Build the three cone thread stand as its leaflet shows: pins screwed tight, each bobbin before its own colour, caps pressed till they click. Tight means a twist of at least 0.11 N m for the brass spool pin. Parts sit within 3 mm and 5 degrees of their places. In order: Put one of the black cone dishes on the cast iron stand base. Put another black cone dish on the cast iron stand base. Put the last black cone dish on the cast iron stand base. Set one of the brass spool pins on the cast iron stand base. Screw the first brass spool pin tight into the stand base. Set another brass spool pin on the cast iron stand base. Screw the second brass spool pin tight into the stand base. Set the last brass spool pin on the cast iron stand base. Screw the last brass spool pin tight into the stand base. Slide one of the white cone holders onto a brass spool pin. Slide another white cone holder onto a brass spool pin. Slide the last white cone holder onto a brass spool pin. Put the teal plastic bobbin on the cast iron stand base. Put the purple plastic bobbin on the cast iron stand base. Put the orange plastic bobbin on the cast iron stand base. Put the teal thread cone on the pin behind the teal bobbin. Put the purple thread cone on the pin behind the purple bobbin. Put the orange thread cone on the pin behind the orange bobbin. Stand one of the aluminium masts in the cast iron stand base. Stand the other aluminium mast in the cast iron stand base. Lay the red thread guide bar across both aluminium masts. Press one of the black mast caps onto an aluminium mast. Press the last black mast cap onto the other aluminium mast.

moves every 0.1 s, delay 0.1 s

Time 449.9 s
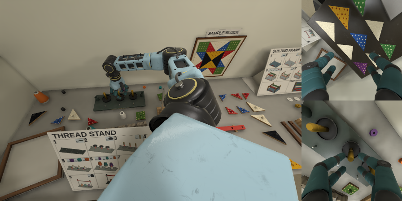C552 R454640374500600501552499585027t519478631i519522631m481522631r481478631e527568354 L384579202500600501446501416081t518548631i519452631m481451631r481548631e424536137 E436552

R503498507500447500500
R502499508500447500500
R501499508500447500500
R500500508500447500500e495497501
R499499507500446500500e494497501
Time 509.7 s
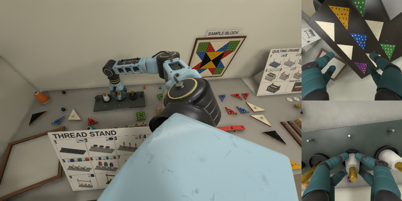C552 R450648376499600500400499497014t519485629i519515629m481518629r481488629e521571353 L384580202500600501446501416081t518548631i519452631m481451631r481548631e424536137 E436552

Rt500493501i500508501m500503501r500489501
Rt499491501i500510501m500504501r500486501
R501499500t499489501i500510501m500505501r500485501
Rt499491501i500508501m500504501r500488501
Rt500495501r500495501
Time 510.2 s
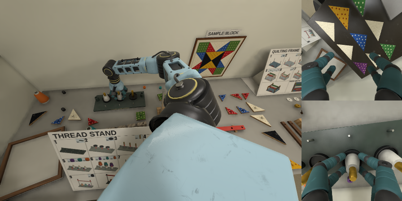C552 R450648376499600500400499497033t518475630i519525630m481521630r481475630e521571353 L384580202500600501446501416081t518548631i519452631m481451631r481548631e424536138 E436552

Rt500501501i500500501m500503501r500501501
Ri500497500m500504501r500504500
Rt500503500m500504501
Rm500504501
Rm500504501
Rr500501500
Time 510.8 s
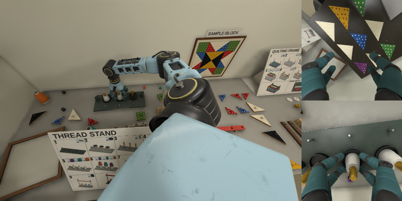C552 R450648376499600500400499497033t518476631i519525631m481524631r481475631e521571353 L384580202500600501446501416081t518548631i519452631m481451631r481548631e424536137 E436552

R501499499
R500493499m500501500
R501483498t500499500
R501471499m500499499
R502461499i500501500r500499500
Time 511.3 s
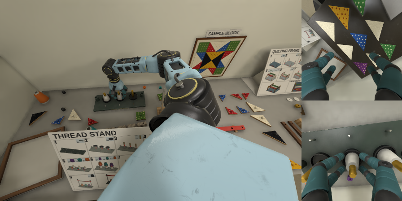C552 R450644375499600500400499497034t518475631i519525631m481526631r481476631e522570354 L384580202500600501446501416081t518548631i519452631m481451631r481548631e424536137 E436552

R505456500
R512456501t500499500m500501500r500498500
R524465504i500501500
R538477507501499499500t500499500i500501500
R549488509m500501500r500499500
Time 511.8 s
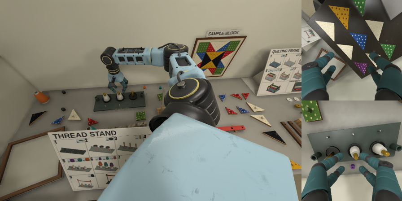C552 R456630377499600501400499497036t518474631i519526631m481526631r481474631e530563355 L384580202500600501446501416081t518548631i519452631m481451631r481548631e424536137 E436552

R556494510t500499500i500502500m500502500r500499500
R559497511501499500500r500499500
R561499511501498500500t500498500r500498500
R561499511
R561499511i500501500m500501500
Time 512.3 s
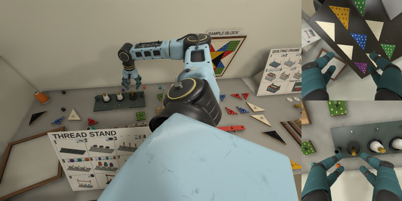C552 R477628381499600502400499495039t518472631i519528631m481528631r481472631e547553353 L384579202500600501446501416081t518548631i519452631m481451631r481548631e424536137 E436552

R561498510501499500500r500499500e536472484
R562498510t500499500i500502500m500502500r500499500
R563499510501499499500r500499500
R563500511501499499500t500498500r500498500
R562502512501498499500
